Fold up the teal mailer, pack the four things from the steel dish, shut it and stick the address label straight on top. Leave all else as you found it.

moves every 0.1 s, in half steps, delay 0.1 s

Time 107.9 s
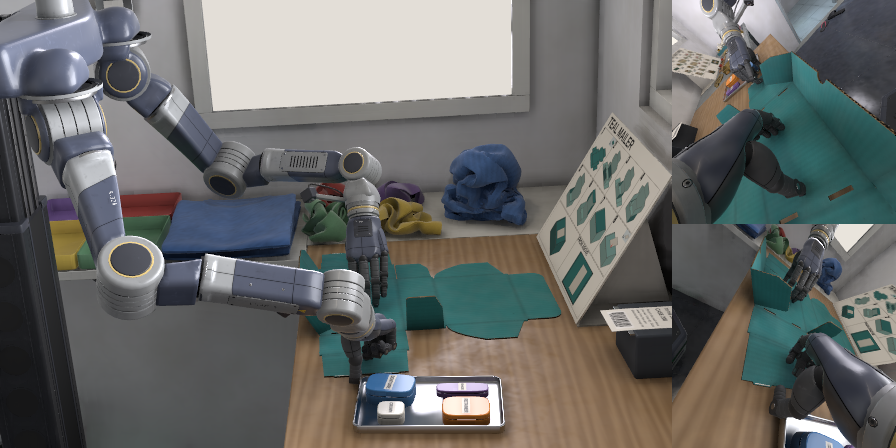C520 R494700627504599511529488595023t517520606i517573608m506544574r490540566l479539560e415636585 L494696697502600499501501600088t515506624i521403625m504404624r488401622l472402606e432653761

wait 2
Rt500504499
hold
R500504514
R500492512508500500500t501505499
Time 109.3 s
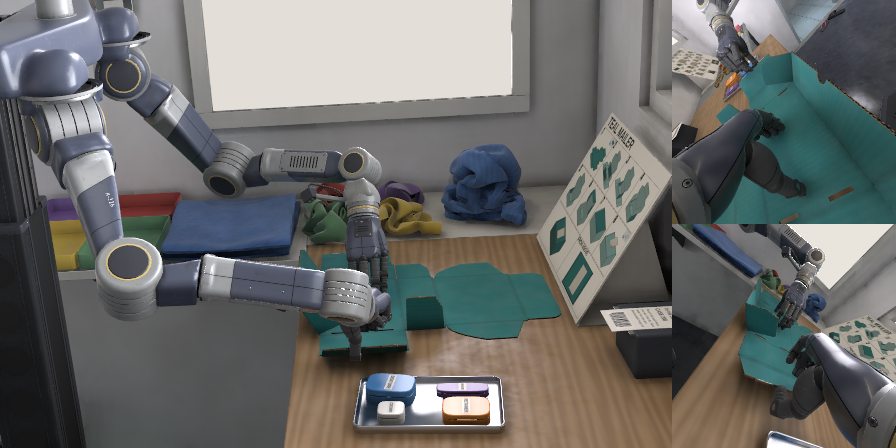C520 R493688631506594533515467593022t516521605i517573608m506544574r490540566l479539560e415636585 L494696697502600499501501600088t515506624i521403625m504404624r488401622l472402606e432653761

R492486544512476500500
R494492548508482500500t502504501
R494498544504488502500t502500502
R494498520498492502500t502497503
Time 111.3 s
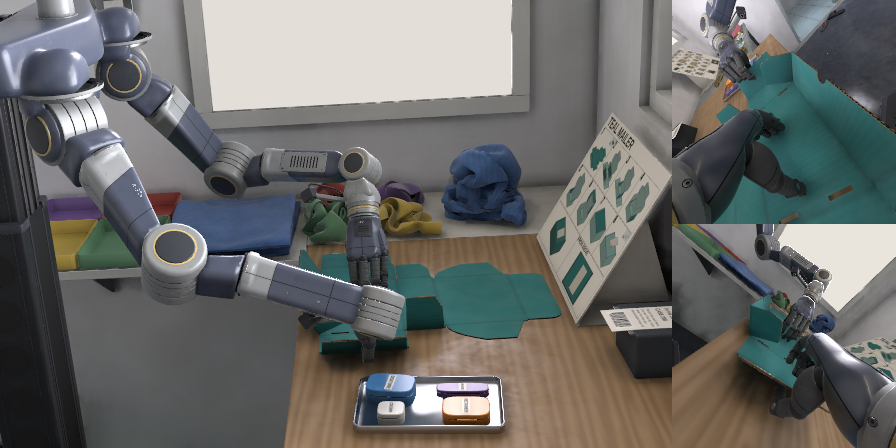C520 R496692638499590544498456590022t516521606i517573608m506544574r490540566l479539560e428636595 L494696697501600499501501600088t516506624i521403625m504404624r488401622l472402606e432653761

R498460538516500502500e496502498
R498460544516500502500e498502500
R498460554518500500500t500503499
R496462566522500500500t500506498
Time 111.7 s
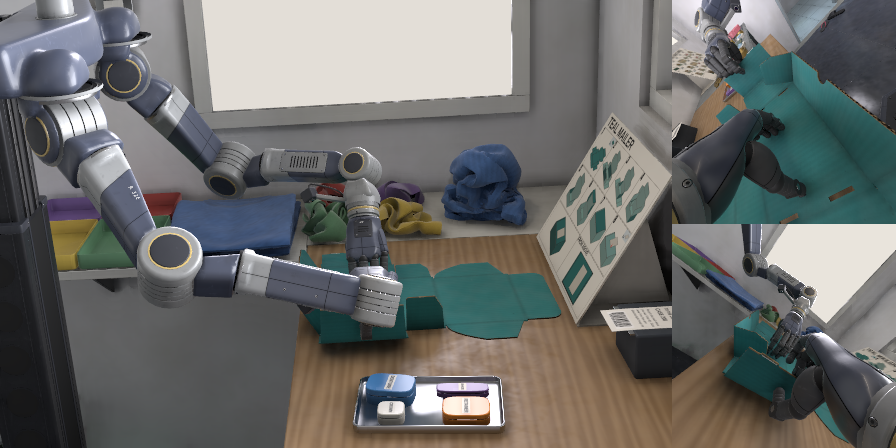C520 R496682645499585553498447585027t517516608i517573608m506544574r490542568l479539560e427637594 L494696696502600499501501600088t516507624i521403625m504405624r488401622l472402606e432653761

R496468574522498502500t500508497r500497498
R495480582520498504500t499510497r500496497
R495498590520500504500t499511497e500526528
R495512592516500506500t500509497r501496499e504526530
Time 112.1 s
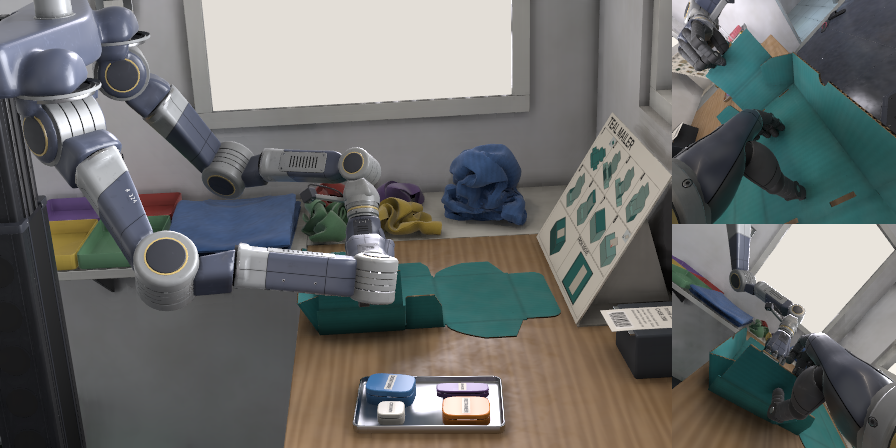C520 R495672655500579562497438579028t517516607i517573608m506544574r490543567l479539560e426639595 L494696697502600498501502600089t514509623i520403625m504408624r488401622l472402606e431653761

R498502580512500504500t500507498e506520528
R498500566r500497501e506516526
R496498550t500509497r500497500e504510518
R498494518500500500500t500511496e502498502
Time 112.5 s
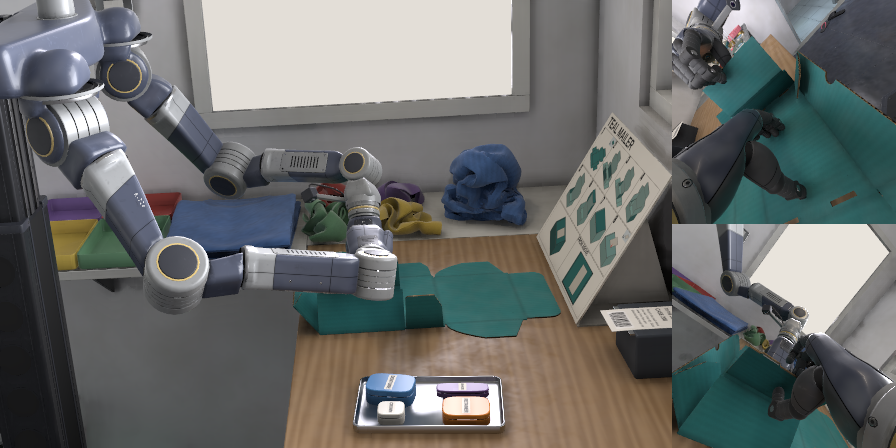C520 R495673672498574567498433574026t518517608i517573608m506544574r490541566l479539560e428643601 L495696697501600498501502600089t515509623i521403625m504407624r488401622l472402606e431653761

R500488486492500500500t500513495
R502484456484502502500t499513495
R502482432478502502500t499512495
R500490420474500500500e496462460
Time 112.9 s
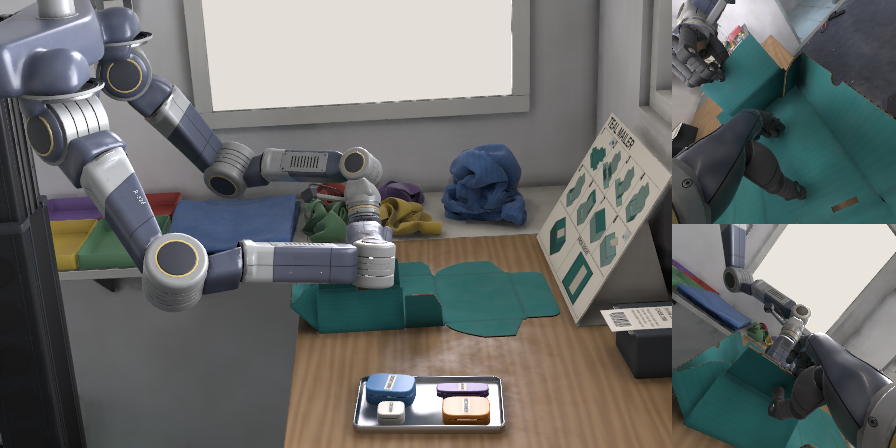C520 R495672669499579561498439579024t518520607i517573608m506544574r490539566l479539560e427640598 L495696697501600498501502600088t514509623i521403625m504409624r488401622l472402606e431653761

R500502418474500500500e496462462
R502506422474500498500e494468470
R502502430474502494500t500501500e492470470
R504486448474502488500t500496502r500501500
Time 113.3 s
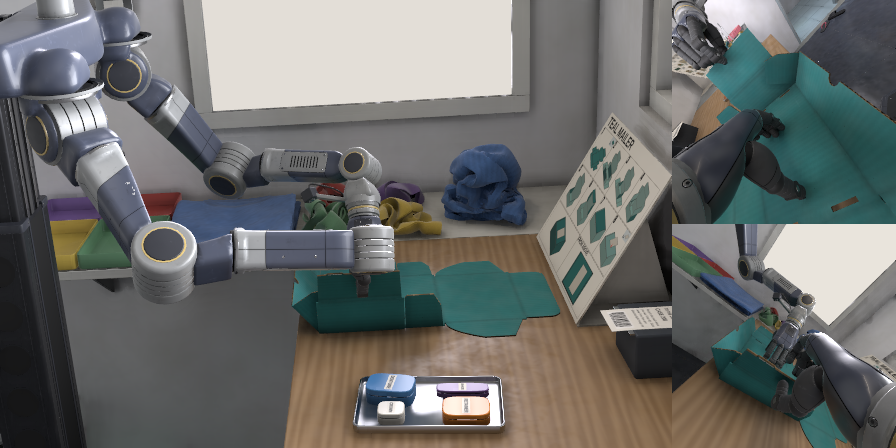C520 R495671652500590544498456590015t517528603i517573608m506544574r490538566l479539560e426633590 L495696697502600498501502600088t514509623i520403625m504409624r488401622l472402606e431653761

R506472466472502482500t500493503
R506464474472502480500r500502500
R504466476474502482500
R502480484484502488500
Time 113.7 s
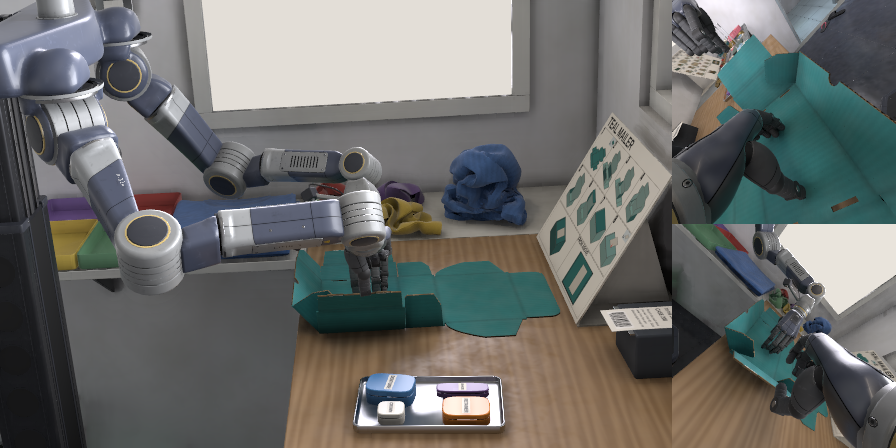C520 R496668642510596527495473596020t517524606i517573608m506544574r490539566l479539560e423626583 L495696697502600498501502600088t514509623i520403625m504409624r488401622l472402606e431653761

Rt500499500
hold
hold
R498498544494500506500e524484508 L492488504t501495502i501499501m500492502r500499500
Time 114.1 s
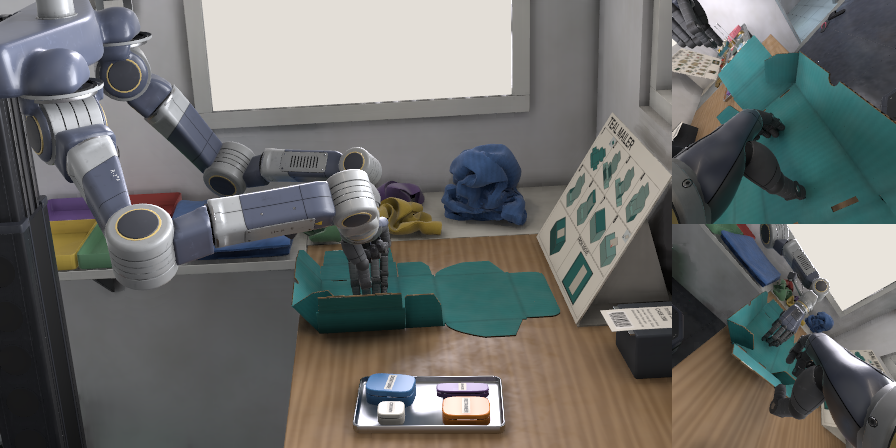C520 R497664639517597518495483598022t517521606i517573608m506544574r490540566l479539560e421624581 L495696697502600498501502600088t514509623i520403625m504409624r488401622l472402606e431653761

R494496586486502512500e548472520 L492448510502500504500t501497501i501498500r500498500l500497499
R493494602484502514500e558470530 L500418512500498500500t501502500i500497500m500494500r500497500l500496498
R493490604486502514500e562470540 L500412518t500503500i500497500m500496500r500497500
R493492602486504514500e568470552 L496420532498498498500t500503500
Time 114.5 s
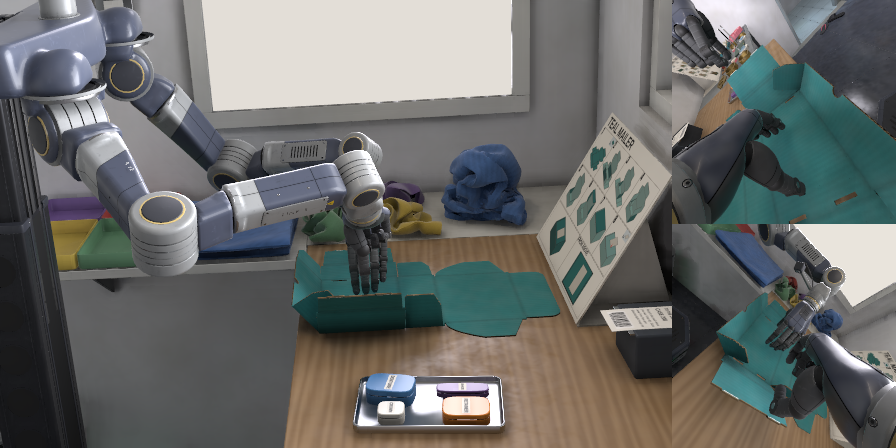C520 R497664651511599511497489599022t517521606i517573608m506544574r490540566l479539560e429619584 L494689698500600499501501600089t515505624i521401626m504401626r488400622l472401605e433651763

R495496594486504514500e564476558 L496432552494496494500
R498500558e540486540 L494458576490496490500e472508542
R498498520 L491482596488496488500
L489492602488494488500
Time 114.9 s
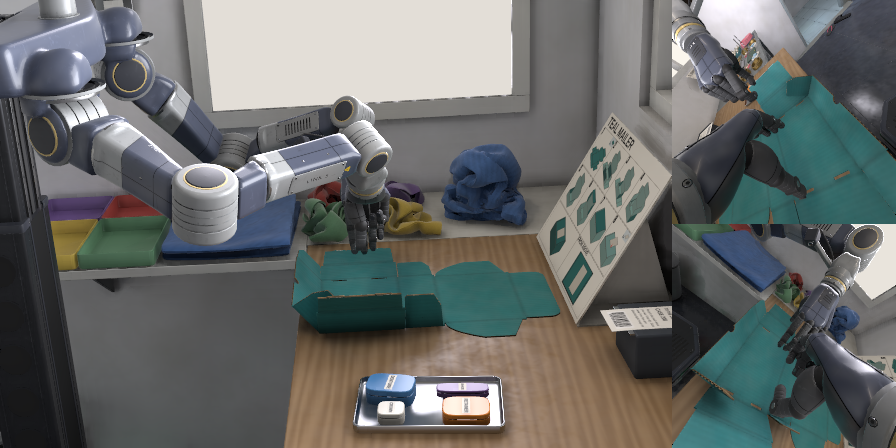C520 R495663671500600501499499600022t517521606i517573608m506544574r490540566l479539560e442613594 L494673707504600496499504600096t515509624i521398625m504398626r487397622l472398604e430650770

L491492604488494488500
R498500498500500500500 L495492604488496488500
L497494598490496488500
L496496560494496494500
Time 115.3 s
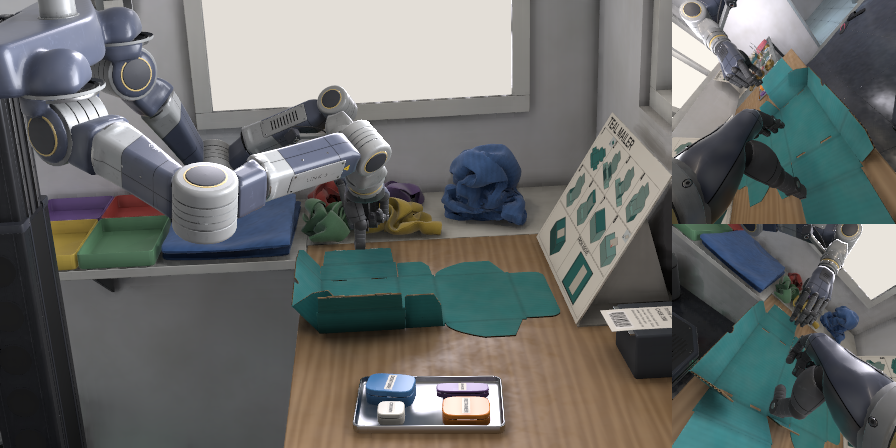C520 R495663672500600501500499600022t517521606i517573608m506544574r490540566l479539560e442613594 L493670733516598485496516599096t515509624i521398626m504398626r487397622l472398604e419655776

L498498520498498498500
R498500498 L498500500
hold
hold
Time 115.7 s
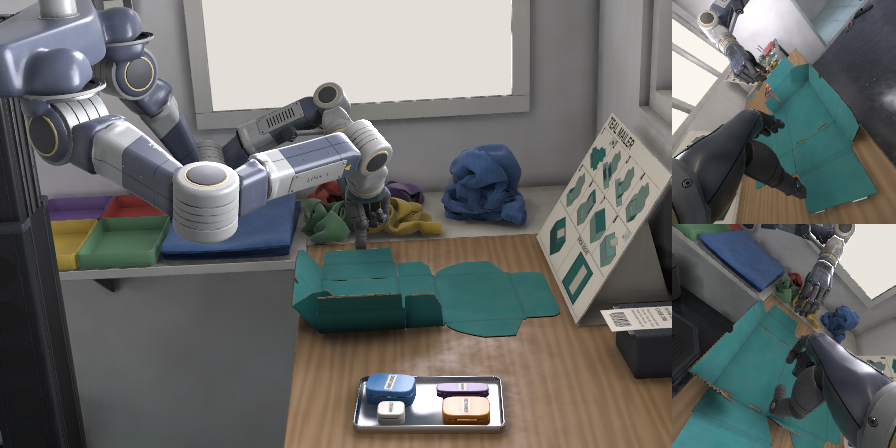C520 R496663672500600501500499600022t517521606i517573608m506544574r490540566l479539560e442613594 L493670741519597482494519598096t515509624i521398626m504398626r487397622l472398604e416656778

hold
R496500500
L496498498
hold
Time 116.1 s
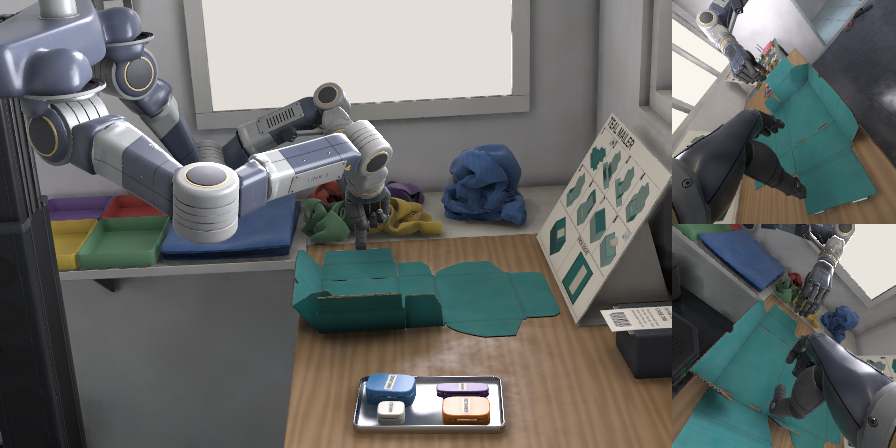C520 R496663672500600501500499600022t517521606i517573608m506544574r490540566l479539560e442613594 L493670740519597483494519598096t515509624i521398626m504398626r487397622l472398604e416656777

hold
hold
Rt500499501i500501502m500500501
Rt501495509i500508511m499501512
Rt501484516i501520517m498514535
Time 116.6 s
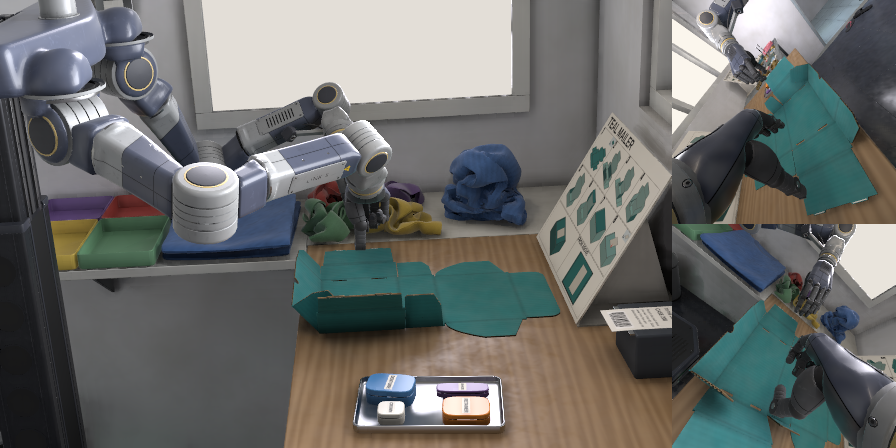C520 R495663672500600501500499600022t517521607i517573608m506544574r490540566l479539560e442613594 L493670740519597483494519598096t515509624i521398626m504398626r487397622l472398604e416656777

Rt501474515i505527513m499537546
Rt498473507i505520505m501557536
Rt499484502i506508501m502546516
Rt498493499i503504499m502528502
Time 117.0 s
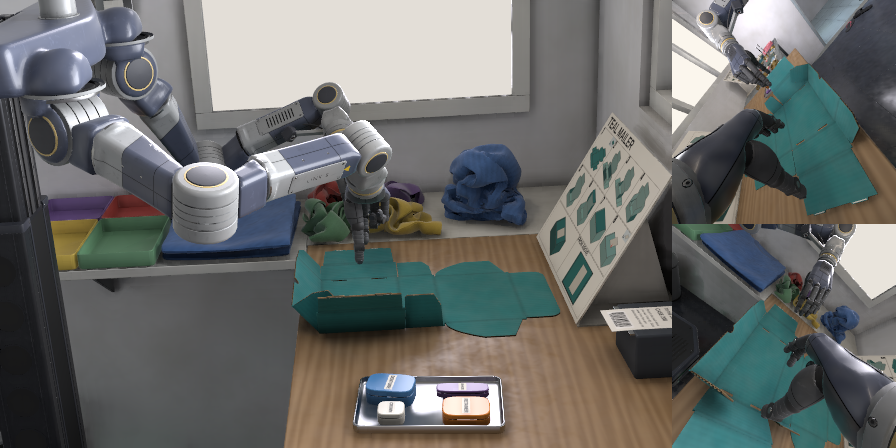C520 R495663672500600501500499600079t517495624i520602625m505578623r490540566l479539560e442613594 L493670740519597483494519598096t515509624i521398626m504398626r487397622l472398604e416656777

Rt499497499
Rm500504499
hold
Li499499500m500503500
Lt500501500i498498499m500521495r500513501l500505502
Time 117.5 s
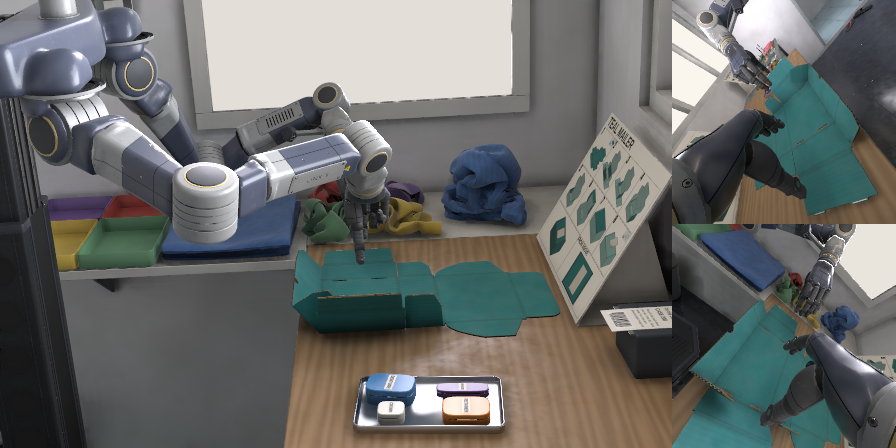C520 R495663672500600501500499600096t515488623i523605624m507606625r490540566l479539560e442613594 L493670740519597483494519598096t515509624i521398626m504398626r487397622l472398604e416656777

Lt500502499i496497498m501546479r500542490l502527505
Lt500503499i495496498m502551457r502560461l506556489
Lm502532459r503543450l507555461
Lm501512476r502518458l505531453
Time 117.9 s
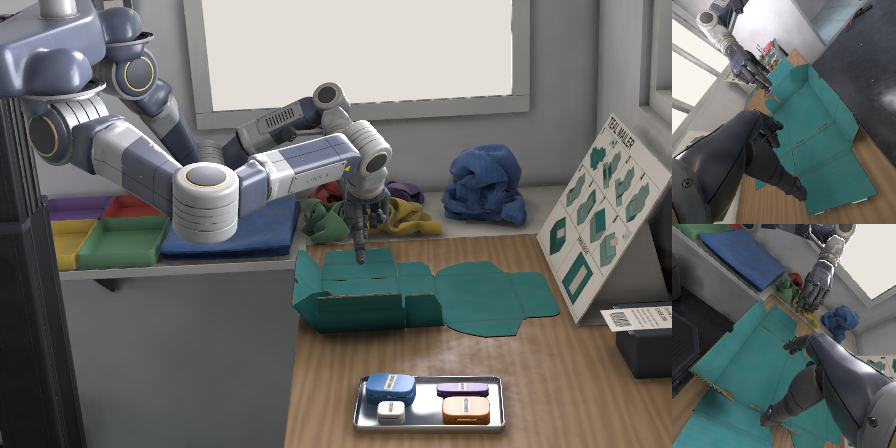C520 R495663672500600501500499600096t515487623i523606624m506606625r490540566l479539560e442613594 L493670740519597483494519598074t515511623i517399625m505445603r488442609l474431608e416656777

Ll501506470
Lm500501494r500500494l500499491
Lr500500498l501500498
Ll501500498
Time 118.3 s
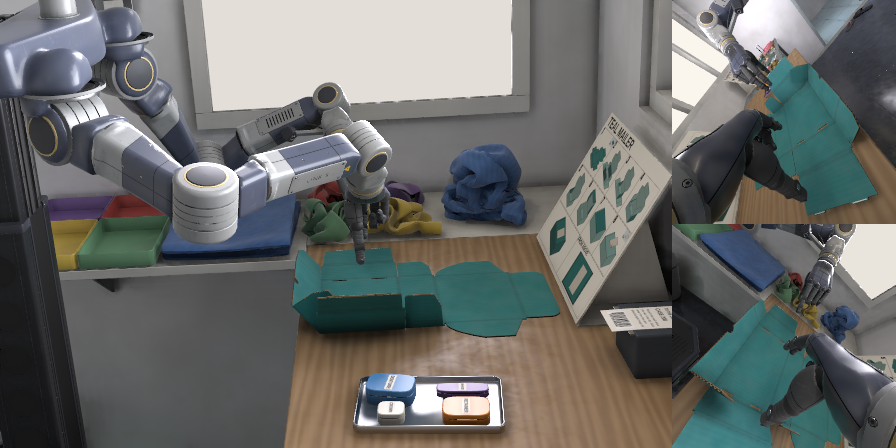C520 R495663672500600501500499600096t515487623i523606624m506606625r490540566l479539560e442613594 L493670740519597483494519598070t515512623i515398625m506456578r490460567l479462563e416656777

R496508512t500508501i500493501m500495500 Lr500500499
R490530544498500500500 Ll500500499
R486550568t500506501m500494500 L482506504l500500499
R486560570 L444522512498496504500
